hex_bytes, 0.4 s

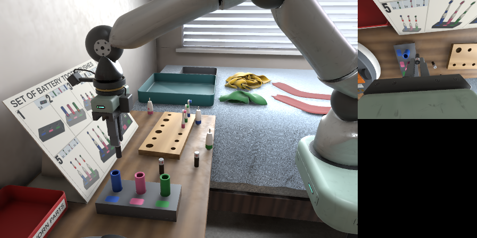R -154 316 558, 0 100 0, 16 0 99, 13. Base. Camera 467, 0 43 90, 100 1 0

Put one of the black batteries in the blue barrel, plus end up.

7B460C819800800800FFF800800800
